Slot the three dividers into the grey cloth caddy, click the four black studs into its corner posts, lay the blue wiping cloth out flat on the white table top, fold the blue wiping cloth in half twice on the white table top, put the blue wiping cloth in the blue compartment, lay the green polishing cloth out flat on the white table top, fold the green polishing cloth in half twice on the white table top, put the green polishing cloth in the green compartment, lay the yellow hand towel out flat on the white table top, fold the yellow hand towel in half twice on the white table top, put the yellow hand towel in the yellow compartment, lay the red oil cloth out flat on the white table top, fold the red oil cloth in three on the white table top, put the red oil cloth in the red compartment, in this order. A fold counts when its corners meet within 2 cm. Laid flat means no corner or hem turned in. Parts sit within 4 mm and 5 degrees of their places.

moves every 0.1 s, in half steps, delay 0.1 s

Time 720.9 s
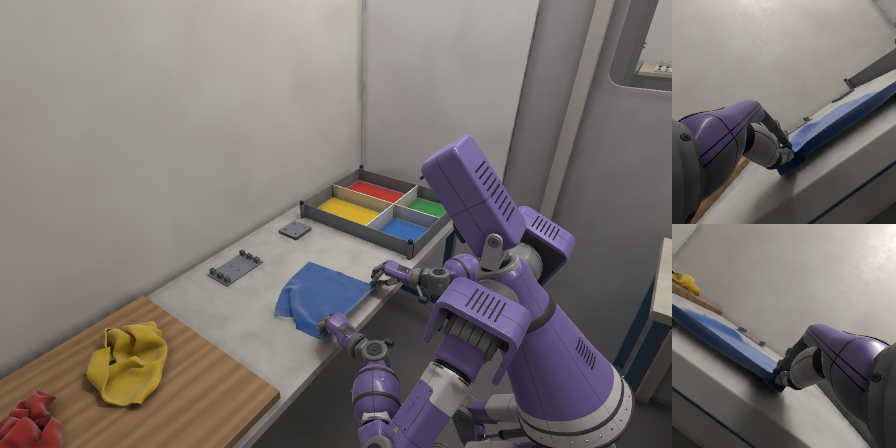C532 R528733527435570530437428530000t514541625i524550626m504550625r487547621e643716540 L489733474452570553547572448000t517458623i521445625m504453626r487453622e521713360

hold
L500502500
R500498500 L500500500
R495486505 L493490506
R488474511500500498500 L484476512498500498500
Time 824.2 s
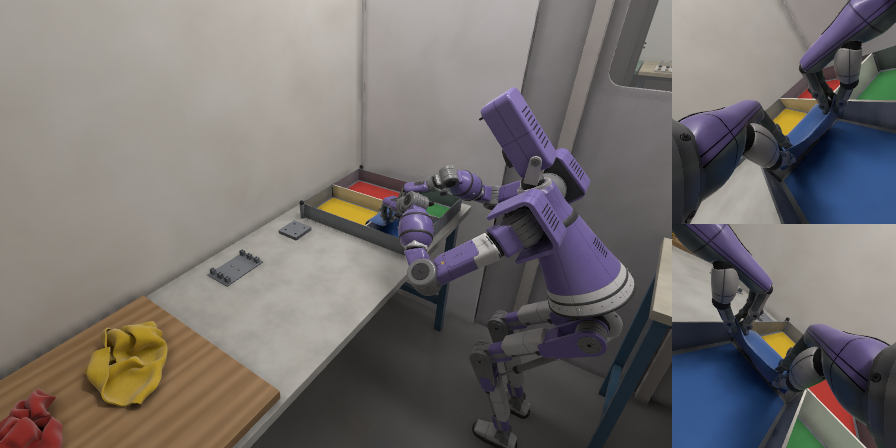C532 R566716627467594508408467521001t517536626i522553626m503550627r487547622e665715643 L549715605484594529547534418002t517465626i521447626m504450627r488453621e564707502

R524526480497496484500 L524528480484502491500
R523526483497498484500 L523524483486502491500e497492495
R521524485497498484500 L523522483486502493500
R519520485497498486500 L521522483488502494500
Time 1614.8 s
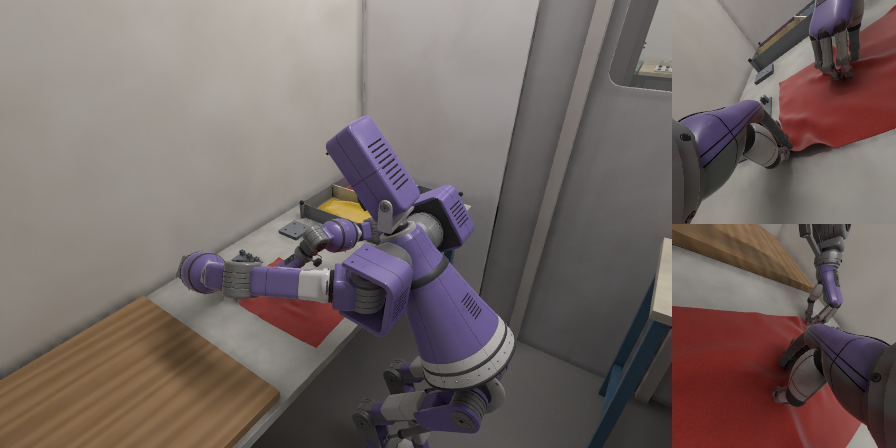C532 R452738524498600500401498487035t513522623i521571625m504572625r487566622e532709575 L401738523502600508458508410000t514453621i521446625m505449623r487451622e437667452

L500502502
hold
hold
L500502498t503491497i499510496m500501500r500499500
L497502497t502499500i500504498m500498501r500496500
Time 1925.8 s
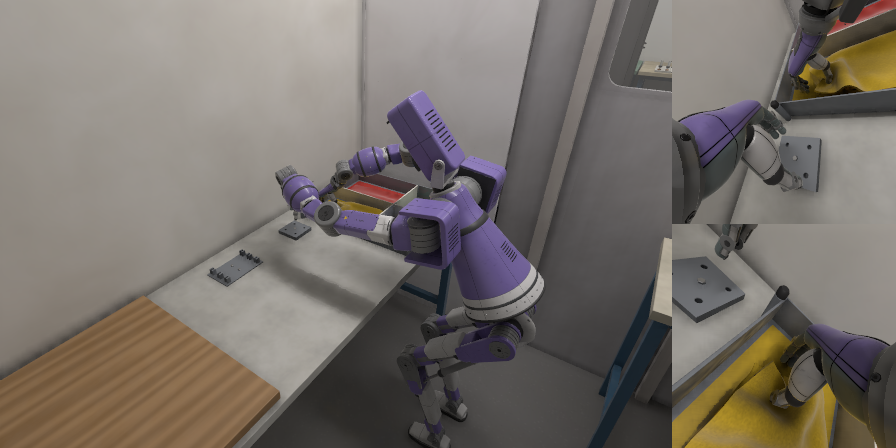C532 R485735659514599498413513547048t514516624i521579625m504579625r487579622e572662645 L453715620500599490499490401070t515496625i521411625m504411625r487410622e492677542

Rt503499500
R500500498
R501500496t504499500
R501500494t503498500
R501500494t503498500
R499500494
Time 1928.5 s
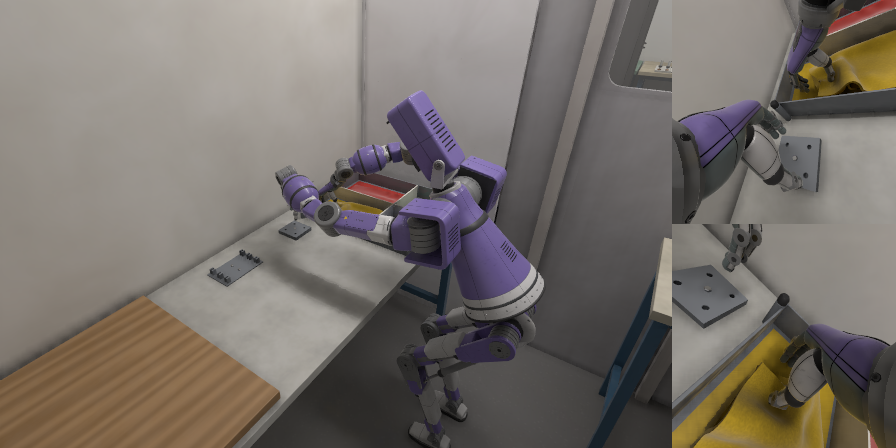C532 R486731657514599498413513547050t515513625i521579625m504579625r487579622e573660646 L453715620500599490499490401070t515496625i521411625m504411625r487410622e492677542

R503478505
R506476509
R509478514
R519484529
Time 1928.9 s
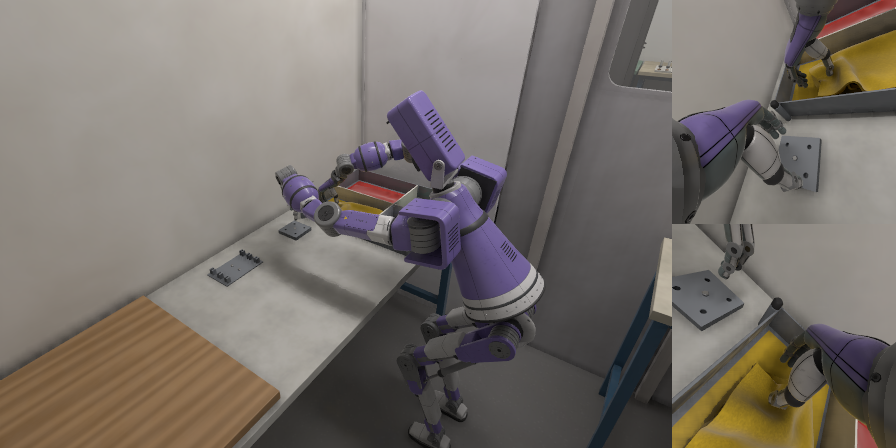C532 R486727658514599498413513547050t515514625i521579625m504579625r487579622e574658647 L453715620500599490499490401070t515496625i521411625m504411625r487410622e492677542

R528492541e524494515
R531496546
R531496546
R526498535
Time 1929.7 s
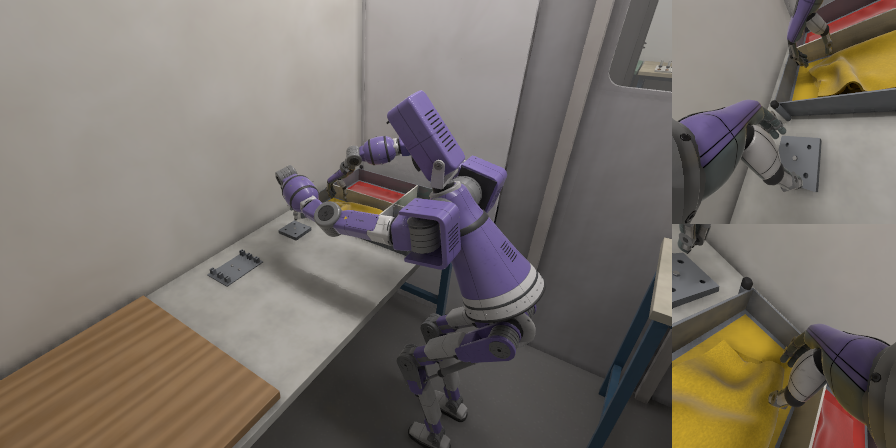C532 R496724671514599498413513547050t515514625i521579625m504579625r487579622e583657651 L453715620500599490499490401070t515496625i521411625m504411625r487410622e492677542

hold
hold
hold
R500500502501502506500
R501498504505502513500
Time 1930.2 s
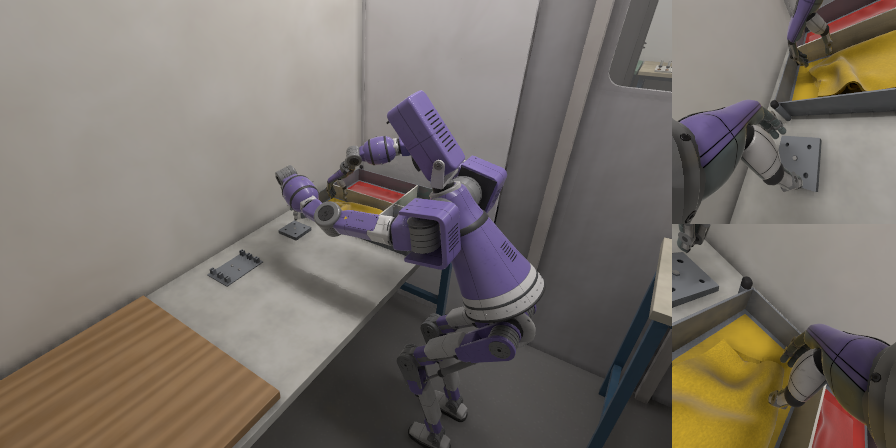C532 R496724671513599498413513547050t515514625i521579625m504579625r487579622e583657651 L453715620500599490499490401070t515496625i521411625m504411625r487410622e492677542

R503496505511500522500e534490513
R504496507512500528500
R504500507513502530500
R504502507513502530500
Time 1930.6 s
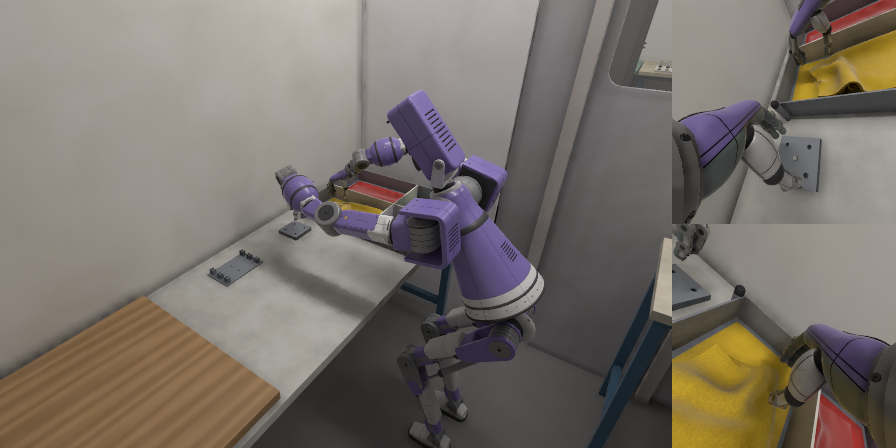C532 R496723673496600506412494548050t515514625i521579625m504579625r487579622e590656654 L453715620500599490499490401070t515496625i521411625m504411625r487410622e492677542

R505500505513502530500
R505500505513502530500
R504502507513500530500
R501504506512500528500
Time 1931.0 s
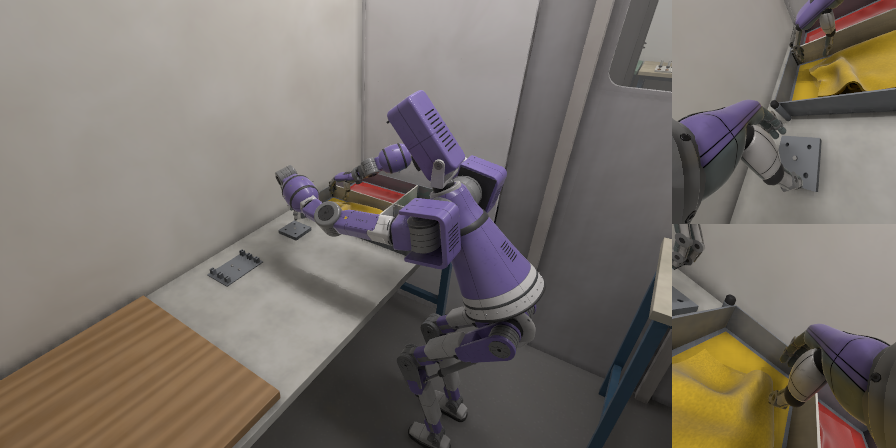C532 R496723675474595516417470547050t515514625i521579625m504579625r487579622e600661657 L453715620500599490499490401070t515496625i521411625m504411625r487410622e492677542

R501508504508502517500
R501510504503500505500
R500510502
R500512502e498500500
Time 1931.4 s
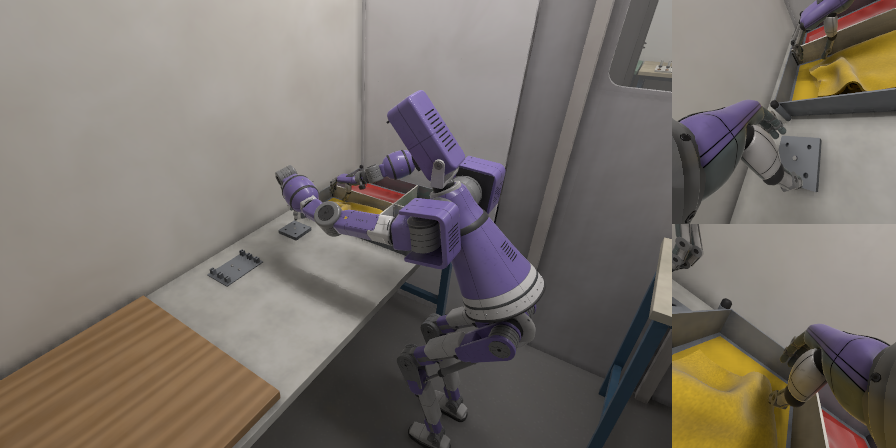C532 R496725676465591520421459546050t515514625i521579625m504579625r487579622e604668658 L453715620500599490499490401070t515496625i521411625m504411625r487410622e492677542

R500512502
R498510502
R498508500
R500512500
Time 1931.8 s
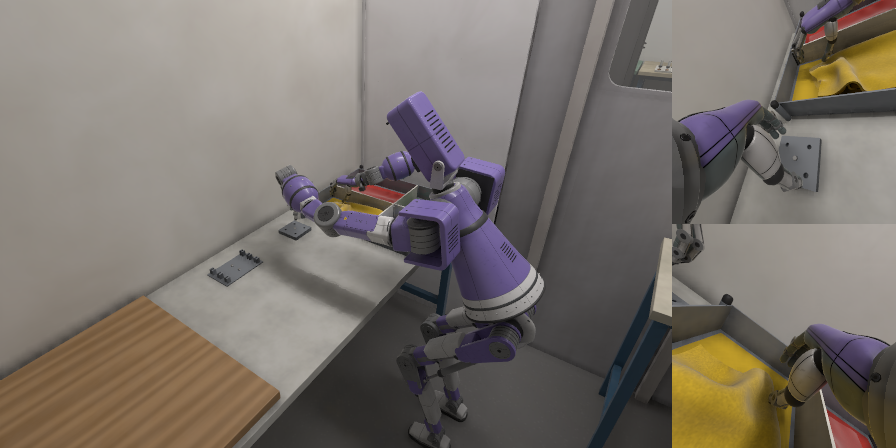C532 R496727676465591520421459546050t515514625i521579625m504579625r487579622e604669658 L453715620500599490499490401070t515496625i521411625m504411625r487410622e491678541

R500512500
R502512500
R502510498
R500506498
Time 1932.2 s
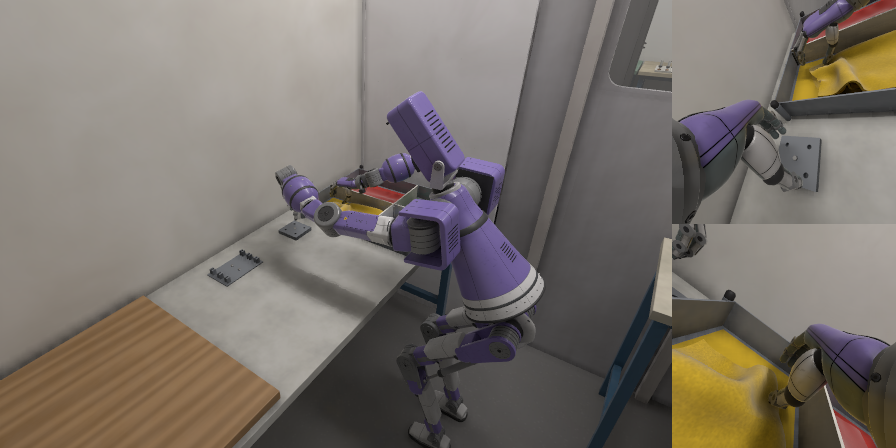C532 R496729676465591520421459545049t515515625i521579625m504579625r487579622e603670658 L453715620500599490499490401070t515496625i521411625m504411625r487410622e491678541

Rt500499499
hold
R500502500
Rt500499500
hold
R502500500
R504500499
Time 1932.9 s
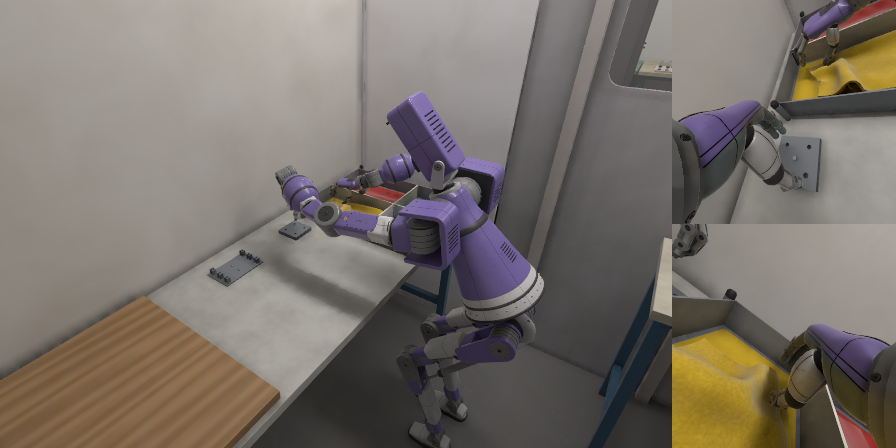C532 R496730676465591520421459546049t515515624i521579625m504579625r487579622e603671658 L453715620500599490499490401070t515496625i521411625m504411625r487410622e491678541

R506500499t500498501
R508502498
R508502498t500497501
R505500497
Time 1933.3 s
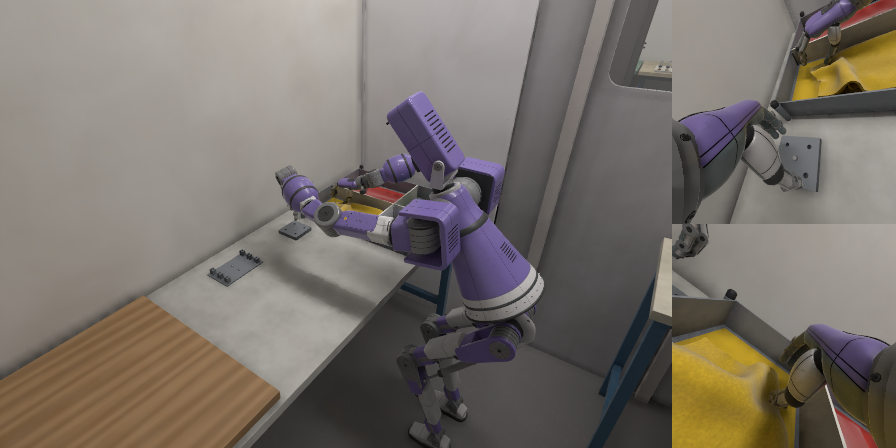C532 R497730675465591520421459546048t515516624i521579625m504579625r487579622e605671659 L453715620500599490499490401070t515496625i521411625m504411625r487410622e491678541

R505500497t500496500
R505500497
R505502497t500496500
R507502496t500496500
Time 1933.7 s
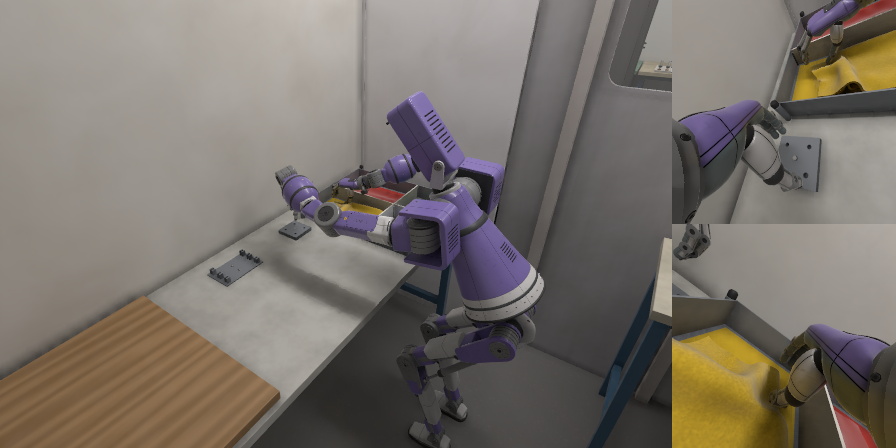C532 R498730675465591520421459545049t515515625i521579625m504579625r487579622e606671659 L453715620500599490499490401070t515496625i521411625m504411625r487410622e491678541

R507502496t500496500
R506502499
Rt500495500
hold
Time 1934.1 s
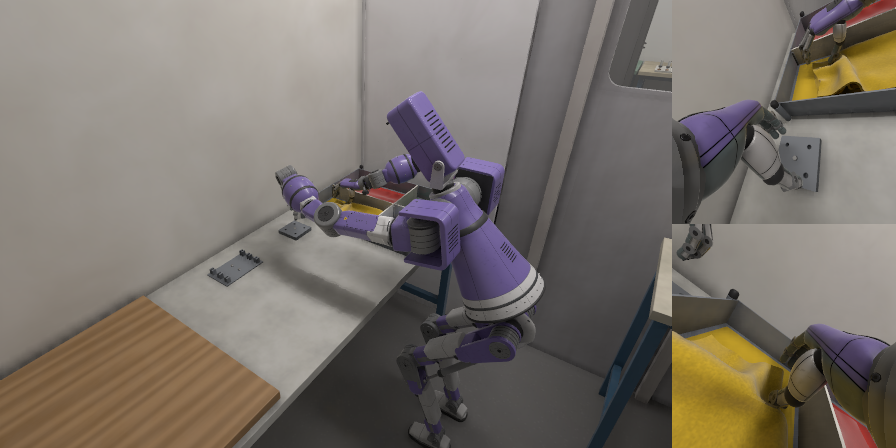C532 R499730674465591520421459546049t515515624i521579625m504579625r487579622e607671659 L453715620500599490499490401070t515496625i521411625m504411625r487410622e491678541

hold
Rt499495500
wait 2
R502500502
R506500501t499495500
R508500498
R507500496
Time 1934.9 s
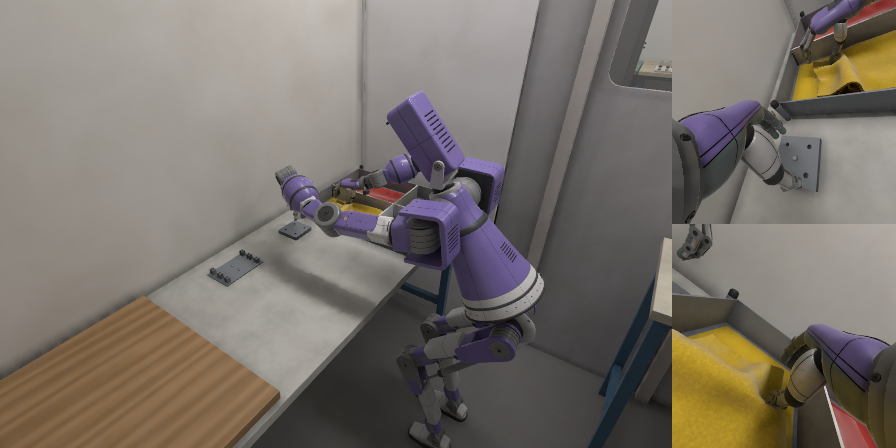C532 R500730674465591520421459546050t516514624i521579625m504579625r487579622e608671659 L453715620500599490499490401070t515496625i521411625m504411625r487410622e491678541

R507502496
R506502499t499495500
R506500499
R506500499
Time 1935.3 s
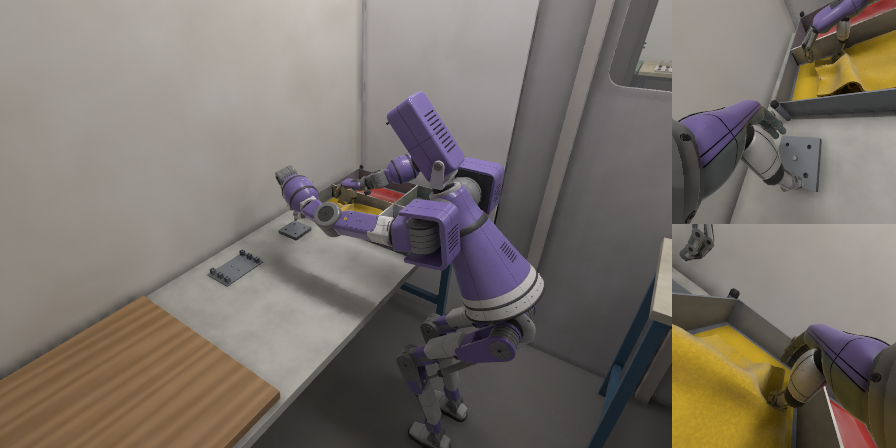C532 R501730674465591520421459546050t515514624i521579625m504579625r487579622e609671659 L453715620500599490499490401070t515496625i521411625m504411625r487410622e491678541

R506500499
R505500497t499496500
R505500497
R506500499
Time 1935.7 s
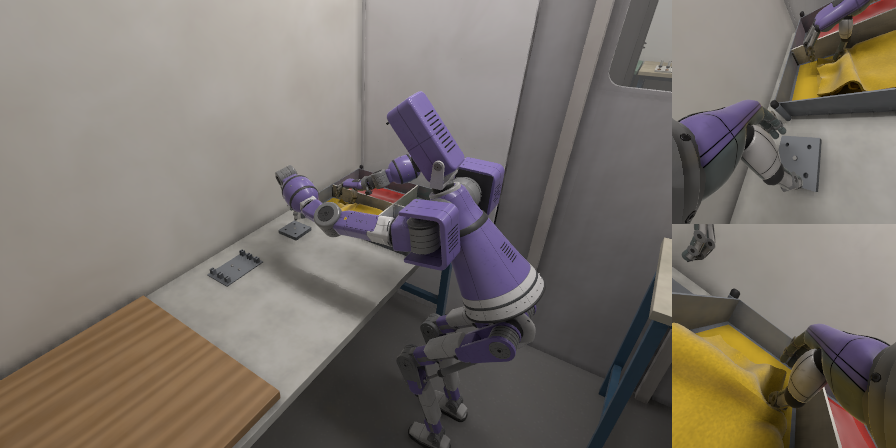C532 R503730673465591520421459546051t515513624i521579625m504579625r487579622e610671659 L453715620500599490499490401070t515496625i521411625m504411625r487410622e491678541

R504500499
hold
Rt499497500
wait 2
Rt500497500
R500498500
R500494500
R500490500
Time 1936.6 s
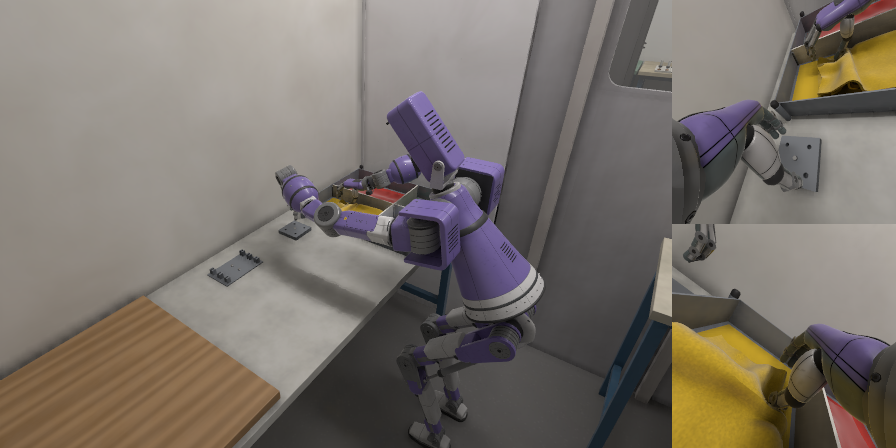C532 R503729673465591520421459546050t515514624i521579625m504579625r487579622e611671659 L453715620500599490499490401070t515496625i521411625m504411625r487410622e491678541

R500488500t500498500e500488500
R498486500
R498486500
R500490500t501502500
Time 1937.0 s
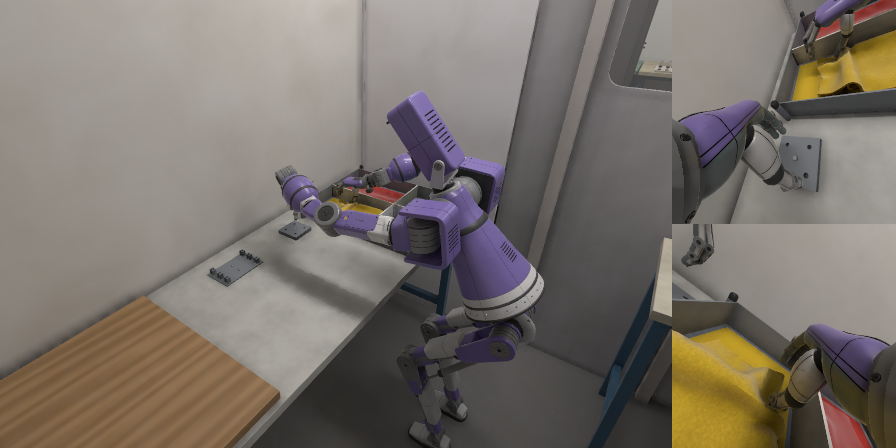C532 R503727673465591520421459546052t514512624i521579625m504579625r487579622e611669659 L453715620500599490499490401070t515496625i521411625m504411625r487410622e491677542

R500486502
R500482500
R500480500
R500478498t500499500i500502500m500502500r500502500
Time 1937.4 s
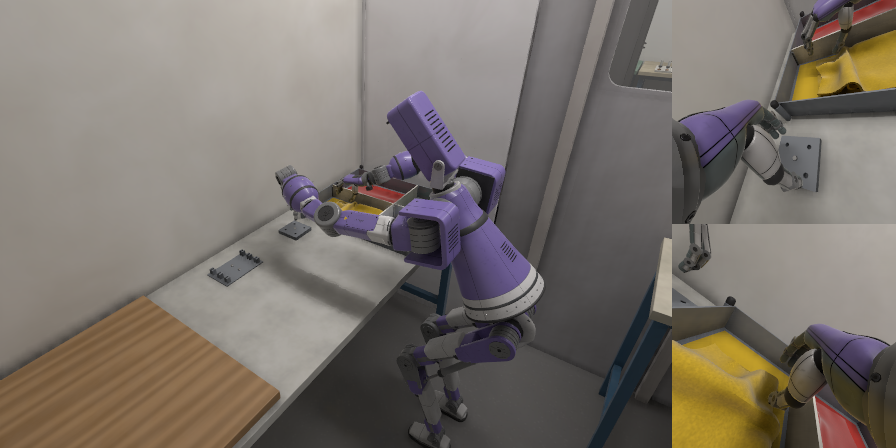C532 R503724673465591520421459546051t515513624i521579625m504579625r487579622e611668659 L453715620500599490499490401070t515496625i521411625m504411625r487410622e491677542

R498480498496500493500
R495484497490502484500t500498500i500503500m500503500r500503500
R495488497487502476500t500497500i500503500m500503500r500503500e468452495
R495492497486500472500
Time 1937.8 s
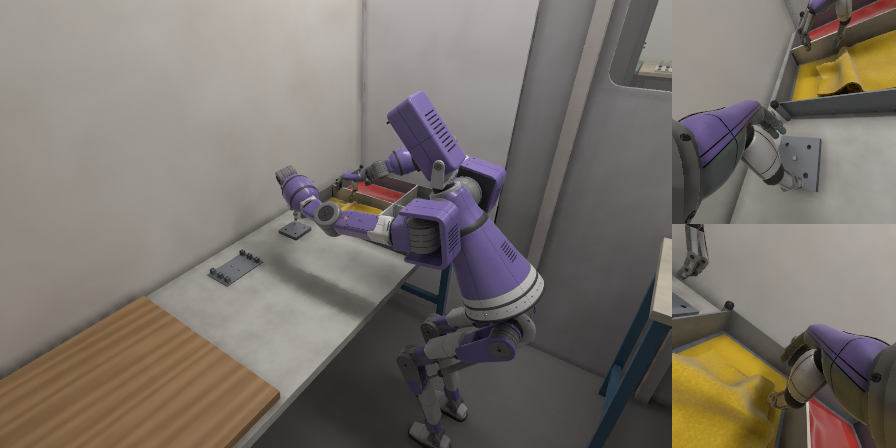C532 R503720673470594517419466547053t515513624i521581625m504581625r487581622e610663659 L454715620500599490499490401070t515496625i521411625m504411625r487410622e491677542

R493492497484500473500t500496500i500504500m500504500r500504500
R495494497484500473500t500498500i500502500m500502500r500502500
R495494497484500473500t500495500i500505500m500504500r500505500
R495494497484500473500t500498500i500502500m500502500r500502500
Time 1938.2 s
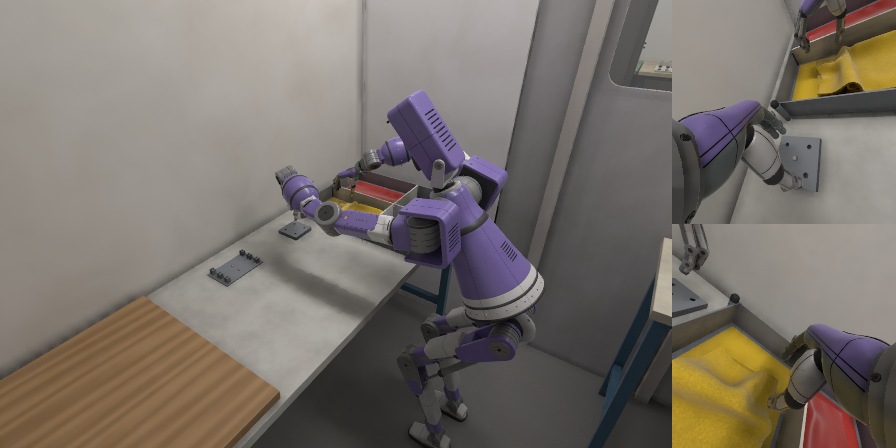C532 R502719672490599506414488550061t515509624i521585625m504585625r487585622e602655657 L453715620500599490499490401070t515496625i521411625m504411625r487410622e492677542

R495496497487500478500t500496500i500504500m500504500r500504500e462488488
R497498497493500485500
R500498498496500493500
hold
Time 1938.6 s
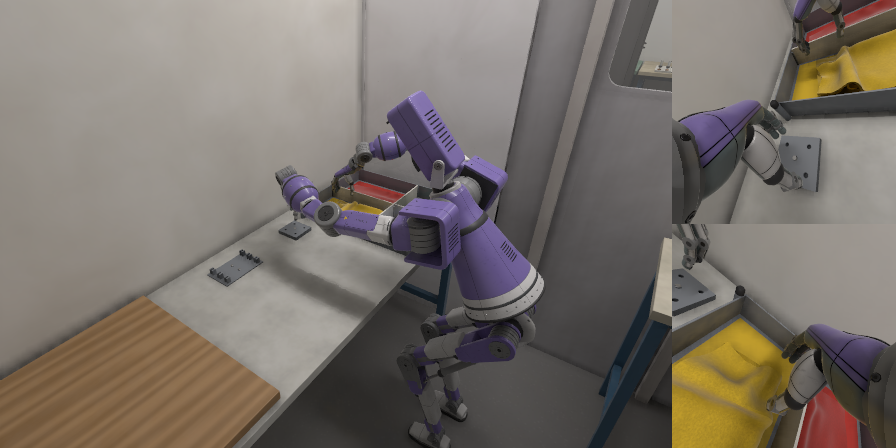C532 R502718671506600496414507550069t515505624i521589625m504589625r487589622e594652654 L453716620500599490499490401070t515496625i521411625m504411625r487410622e492677542

hold
hold
R502500498500494500500
R505500495500486500500
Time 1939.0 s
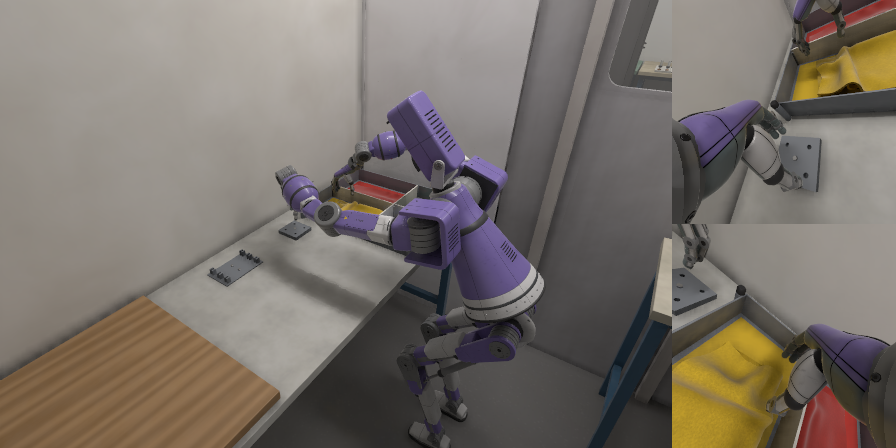C532 R502718670507600496414508550070t515505624i521589625m504589625r487590622e594652654 L453715620500599490499490401070t515496625i521411625m504411625r487410622e492677542

R510500488498476502500
R511500483499468504500
R513500483500466502500
R513500483500468502500t500499500i500501500m500501500e522506505
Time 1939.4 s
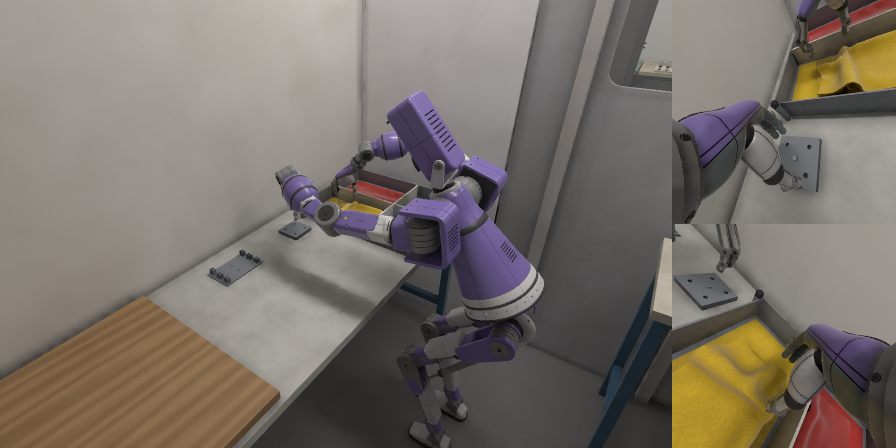C532 R504718668506600497405507532070t515505624i521589625m504589625r487590622e597654656 L453715620500599490499490401070t515496625i521411625m504411625r487410622e492677542

R513500483498466502500
R515500482498466502500
R515500482498468502500
R512500481498466502500r501501500
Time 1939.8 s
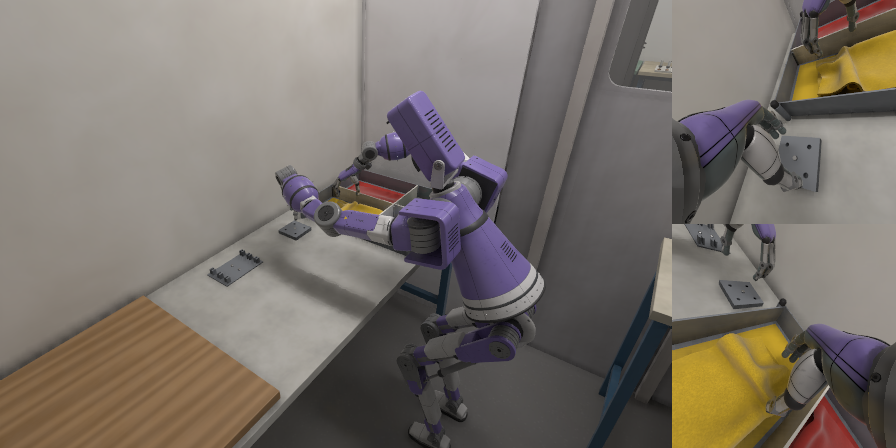C532 R507718664505600498400505507071t515504624i521590625m504590625r487590622e601656657 L453715620500599490499490401070t515496625i521411625m504411625r487410622e492677542

R512500481498466502500
R512500481498466502500r500501500
R512500481498466502500e507508503
R513500483498468502500t500499500i500501500m500501500
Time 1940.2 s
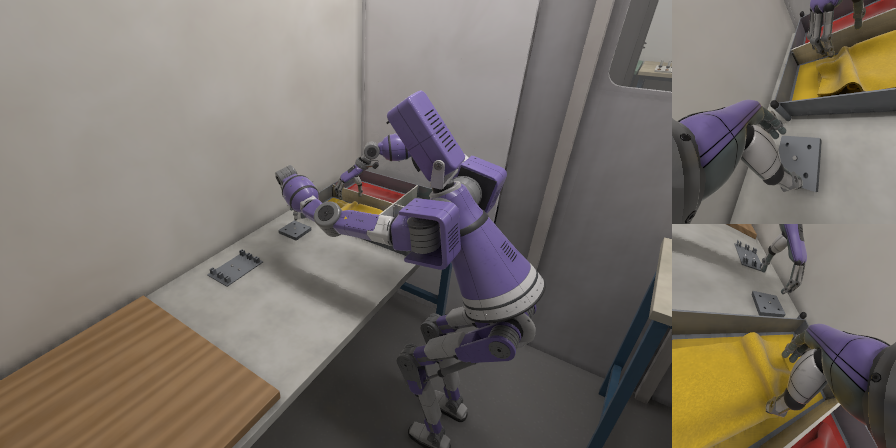C532 R510718660503600499402503481072t515504624i521590625m504590625r488591622e604660658 L453715620500599490499490401070t515496625i521411625m504411625r487410622e492677542

R513496483500466502500
R512498481500466502500
R512502481498466502500
R512502481498468502500r500501500
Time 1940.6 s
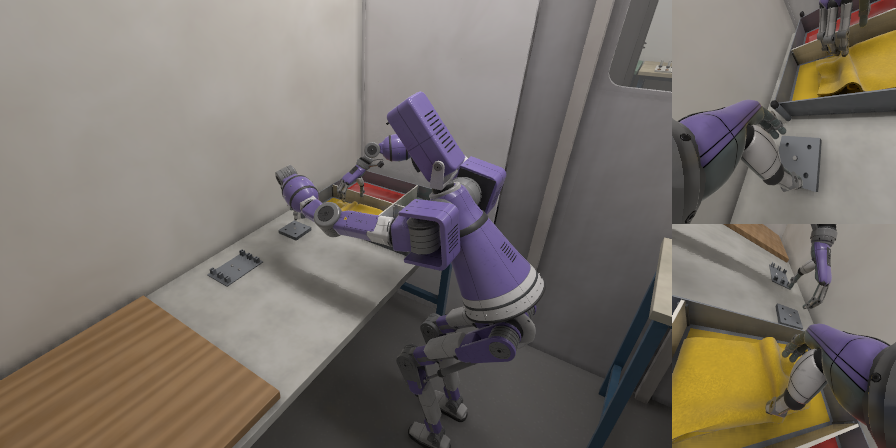C532 R512717656501600499410501457073t515503624i521591625m504591625r487591622e605662658 L453715620500599490499490401070t515496625i521411625m504411625r487410622e491678541

R512502481498466502500
R511504483498466502500
R509506484500466502500e487504497
R509508484500468502500
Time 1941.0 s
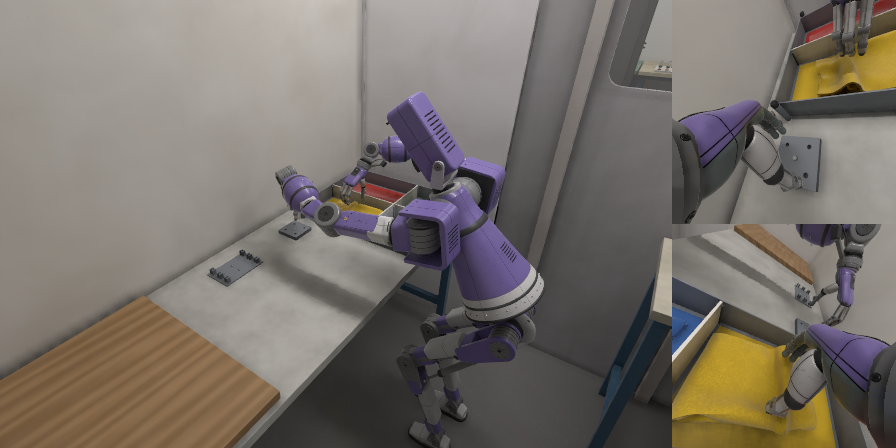C532 R515718652499600499424499435073t515503624i521591625m504591625r487592622e604665658 L453715620500599490499490401070t515496625i521411625m504411625r487410622e491678541

R510520481500474500500
R514536479500478498500
R510536479500480500500
R506538482500482500500
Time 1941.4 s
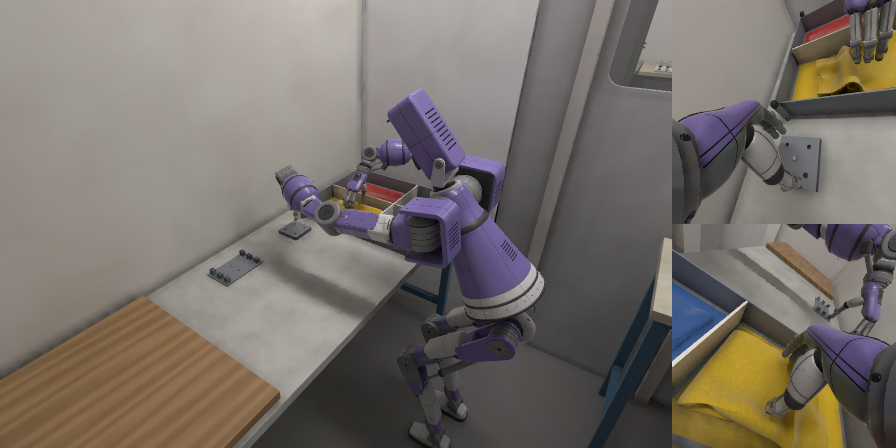C532 R517723648499600499438499421073t515503624i521591625m504591625r487592622e602667658 L453715620500599490499490401070t515496625i521411625m504411625r487410622e492677542

R504528491500490500500
R502516498
R500510500
R500510500
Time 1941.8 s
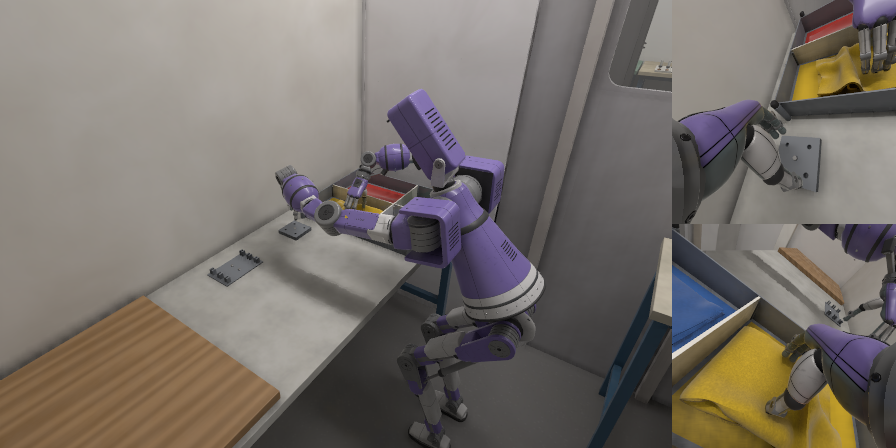C532 R518728646499600499443499418073t515503624i521591625m504591625r487592622e601671658 L453715620500599490499490401070t515496625i521411625m504411625r487410622e492677542

R500510500
R502510500
R500512500
R500512500
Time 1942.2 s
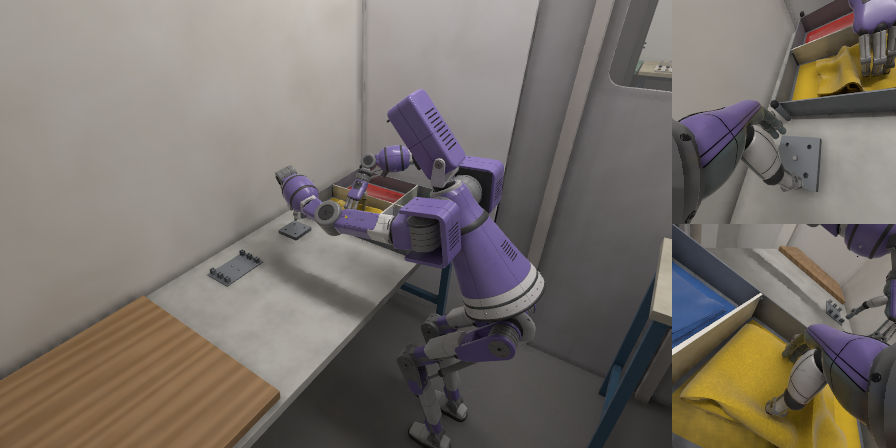C532 R518731646499600499443499418073t515503624i521591625m504591625r487592622e601672658 L453715620500599490499490401070t515496625i521411625m504411625r487410622e492677542

R500510500
Re498496502
R500504502
hold
